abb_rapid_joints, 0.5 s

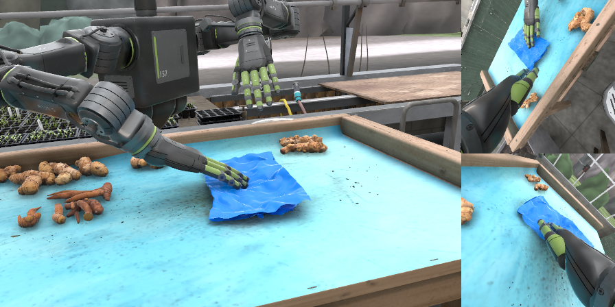R joints 61 83 -69 85 124 -59 -61, 444 -441 881, 2 7 -100, 63 77 7, 29, tips 56 104 74, 27 142 99, 5 155 100, -18 143 99, -40 123 85. L joints 97 7 -81 96 81 -82 25, 411 -97 1011, 2 28 -96, -46 86 24, 30, tips 54 -102 77, 26 -142 99, 4 -154 102, -17 -143 100, -39 -123 85. Torso joints 375. Camera 843 -971 1181, -48 82 -31, 87 49 -5
T_ROB_R: MoveAbsJ [61.5,82.7,-69.3,84.8,123.6,-59.4,-61.3], vmax, fine, tool0;
T_ROB_R: g_MoveTo 29.3;
T_ROB_R: Set_thumb [55.8,104.0,74.2];
T_ROB_R: Set_index [26.6,141.6,99.0];
T_ROB_R: Set_middle [5.3,155.1,99.9];
T_ROB_R: Set_ring [-17.6,143.4,98.7];
T_ROB_R: Set_little [-39.7,122.8,85.1];
T_ROB_L: MoveAbsJ [97.3,6.6,-80.8,96.0,81.1,-81.7,25.0], vmax, fine, tool0;
T_ROB_L: g_MoveTo 30.3;
T_ROB_L: Set_thumb [54.2,-102.5,77.1];
T_ROB_L: Set_index [25.9,-141.7,98.7];
T_ROB_L: Set_middle [4.1,-153.9,102.0];
T_ROB_L: Set_ring [-17.3,-143.0,99.7];
T_ROB_L: Set_little [-39.5,-122.8,85.0];
Set_torso [375.2];

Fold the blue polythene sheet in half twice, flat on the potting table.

T_ROB_R: MoveAbsJ [59.0,90.2,-71.0,104.6,104.6,-40.2,-24.5], vmax, fine, tool0;
T_ROB_R: g_MoveTo 28.6;
T_ROB_R: Set_thumb [55.8,104.3,74.3];
T_ROB_R: Set_index [26.3,141.9,98.8];
T_ROB_R: Set_middle [4.8,153.7,101.6];
T_ROB_R: Set_ring [-17.7,142.5,99.7];
T_ROB_R: Set_little [-39.7,122.7,85.2];
T_ROB_L: MoveAbsJ [97.3,6.6,-80.8,95.8,81.1,-81.7,24.9], vmax, fine, tool0;
T_ROB_L: g_MoveTo 30.8;
T_ROB_L: Set_thumb [54.3,-101.9,78.0];
T_ROB_L: Set_index [26.0,-141.6,98.8];
T_ROB_L: Set_middle [4.2,-153.8,102.1];
T_ROB_L: Set_ring [-17.6,-142.6,99.3];
T_ROB_L: Set_little [-39.5,-122.1,85.8];
